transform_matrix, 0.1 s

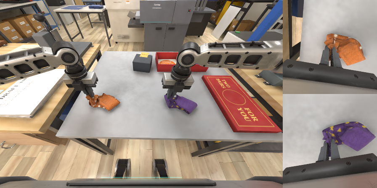R 404 -140 57, 0 4 -100, -2 -100 -4, 7. L 413 251 56, 0 4 -100, 6 -100 -4, 6. Base. Head 0 50. Camera 117 0 414, 64 0 -77, 0 -100 0
right matrix: 1.000 -0.018 0.002 0.404 -0.018 -0.999 0.039 -0.140 0.001 -0.039 -0.999 0.057; gripper: 0.007
left matrix: 0.998 0.061 0.000 0.413 0.061 -0.997 0.043 0.251 0.003 -0.043 -0.999 0.056; gripper: 0.006
base: 0.000 0.000 0.000
head: 0.000 0.873

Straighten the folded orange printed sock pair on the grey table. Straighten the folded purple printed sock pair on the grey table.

right matrix: 1.000 -0.018 0.002 0.404 -0.018 -0.995 0.099 -0.156 0.000 -0.099 -0.995 0.064; gripper: 0.006
left matrix: 0.998 0.063 -0.002 0.414 0.063 -0.993 0.096 0.236 0.004 -0.096 -0.995 0.063
head: 0.001 0.870
